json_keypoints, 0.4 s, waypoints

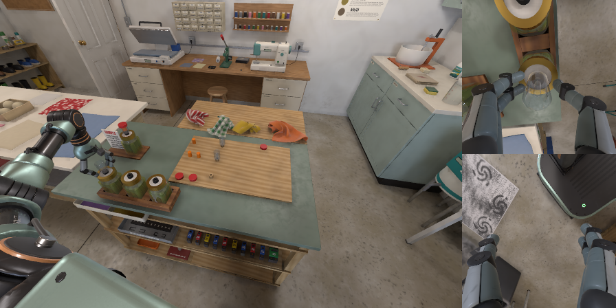R 51 -300 640, -18 -4 -98, 61 78 -15, 126, tips 0 -75 146, 12 74 147, -12 74 147. L 403 714 1023, 0 -1 -100, -100 3 -1, 44, tips 0 31 145, 12 -31 147, -12 -30 146. Base. Camera 128 32 1588, 67 26 -69, 37 -93 0
{"right": {"points": [72.5, -294.4, 757.6, 6.6, -356.6, 650.2, 95.7, -242.7, 629.0], "thumb": [0.0, -74.9, 145.6], "index": [11.5, 73.7, 146.7], "middle": [-11.5, 73.7, 146.7]}, "left": {"points": [402.0, 715.1, 1142.6, 370.4, 715.5, 1022.5, 434.7, 713.3, 1022.8], "thumb": [0.0, 30.9, 144.9], "index": [11.5, -30.9, 146.6], "middle": [-11.5, -30.4, 146.4]}, "base": [0.0, 0.0, 0.000]}

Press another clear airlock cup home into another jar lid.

{"right": {"points": [72.6, -294.5, 757.6, 6.8, -356.8, 650.2, 95.8, -242.9, 629.0], "index": [11.5, 73.6, 146.8], "middle": [-11.5, 73.6, 146.8]}, "left": {"points": [401.7, 713.3, 1180.8, 369.2, 714.1, 1060.8, 434.2, 712.4, 1060.8], "thumb": [0.0, 31.5, 145.9], "index": [11.5, -31.2, 146.6], "middle": [-11.5, -31.1, 146.3]}}
